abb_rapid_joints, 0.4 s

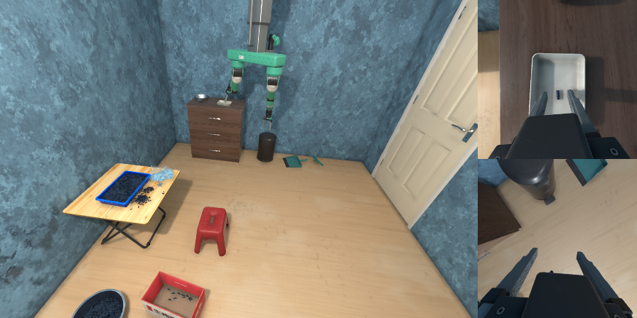R joints -32 41 14 0 -55 32, 336 11 638, 0 0 -100, 0 -100 0, 80. L joints 49 38 65 160 98 -107, 246 606 827, -20 28 -94, 81 59 0, 40. Torso joints 256. Base. Camera -1482 -1147 1587, 64 54 -55, 67 -74 5
T_ROB_R: MoveAbsJ [-32.1,40.7,14.3,0.0,-55.0,32.1], vmax, fine, tool0;
T_ROB_R: g_MoveTo 80.0;
T_ROB_L: MoveAbsJ [48.9,38.1,65.2,160.2,98.2,-106.6], vmax, fine, tool0;
T_ROB_L: g_MoveTo 40.0;
Set_torso [255.8];
Set_base [0.0,0.0,0.0];

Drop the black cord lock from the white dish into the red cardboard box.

T_ROB_L: MoveAbsJ [48.9,38.5,61.5,160.4,95.6,-104.8], vmax, fine, tool0;
T_ROB_L: g_MoveTo 24.4;
Set_base [-0.1,0.0,0.0];
